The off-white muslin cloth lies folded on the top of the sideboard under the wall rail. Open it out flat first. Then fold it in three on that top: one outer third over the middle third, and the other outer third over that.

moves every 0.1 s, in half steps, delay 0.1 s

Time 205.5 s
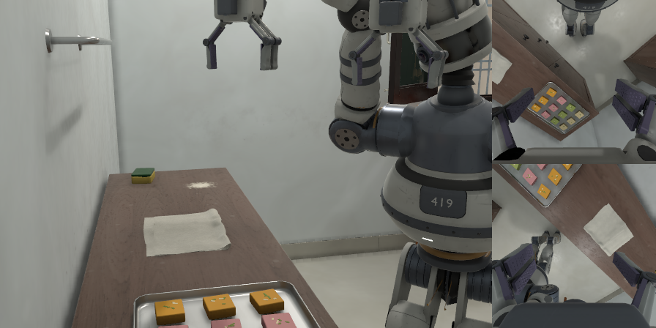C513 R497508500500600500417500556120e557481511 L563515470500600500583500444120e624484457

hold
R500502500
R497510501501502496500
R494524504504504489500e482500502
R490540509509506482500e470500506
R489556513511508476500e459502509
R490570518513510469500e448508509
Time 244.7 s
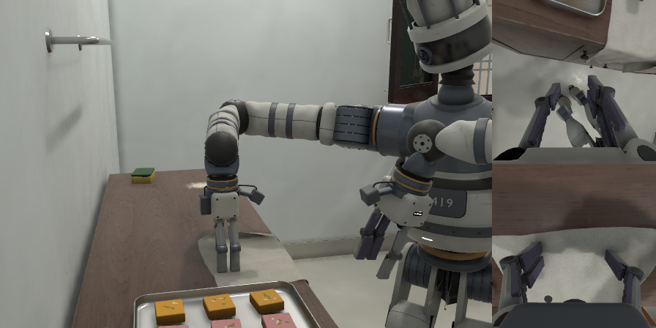C513 R488604499500600500481500598100e494541567 L557590460472595516467475591045e631531417

hold
hold
hold
hold
hold
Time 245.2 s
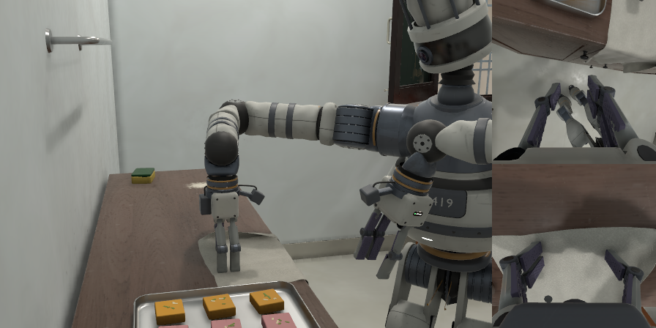C513 R488604499500600500481500598100e494541567 L557590460472595516467475591045e631531417

hold
hold
hold
hold
hold
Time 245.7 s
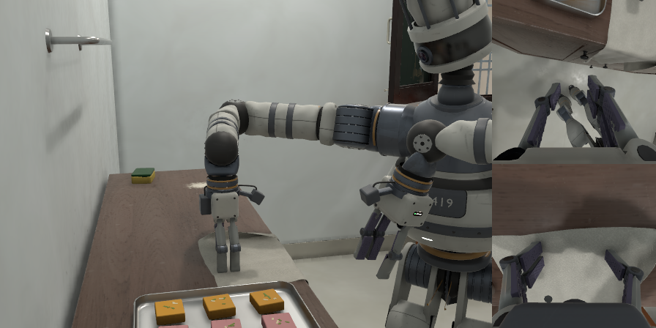C513 R488604499500600500481500598100e494541567 L557590460472595516467475591045e631531417

R520504505501498498500
R539504510502494494500
R551504512503492492500
R555502513501490490500
R557502514501490490500
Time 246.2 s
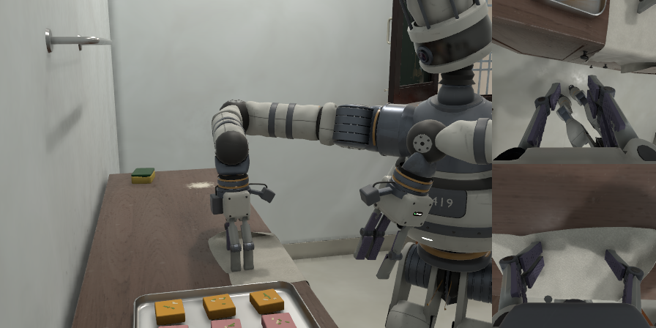C513 R496604501503600500477500597100e494541568 L557590460472595516467475591045e631531417

R555502513503490491500
R552502510503492491500
R543502509503492492500
R527502507
R511504504501498496500
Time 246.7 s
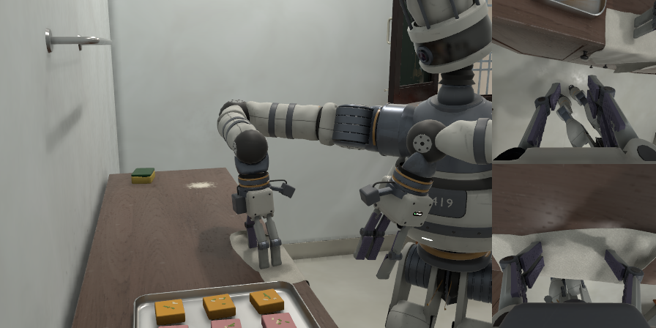C513 R508604504509600502469501595100e495541570 L557590460472595516467475591045e631531417

hold
hold
hold
hold
hold
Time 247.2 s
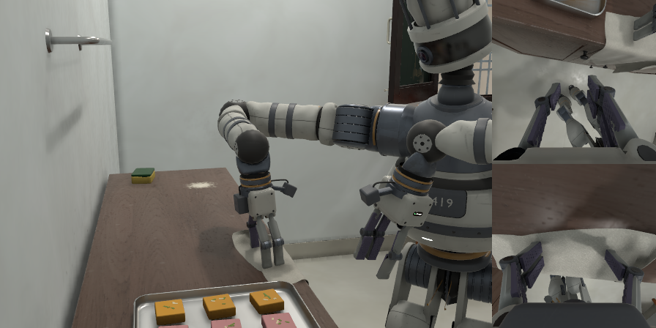C513 R509604504510600502469501595100e495541570 L557590460472595516467475591045e631531417

hold
hold
hold
hold
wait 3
R480504497501508504500
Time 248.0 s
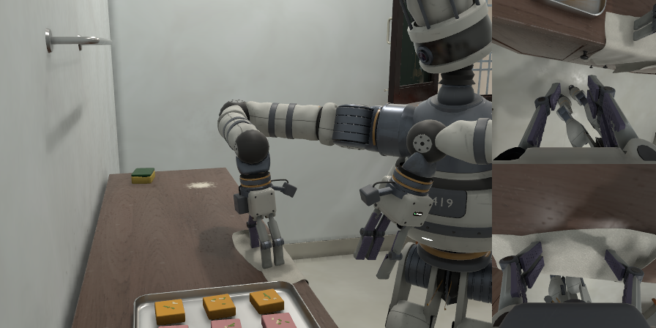C513 R509604504510600502469501595100e495541570 L557590460472595516467475591045e631531417

R458504494499514510500
R446506491500520513500
R442506490500520513500
R436506490500514511500
R429504490500510506500
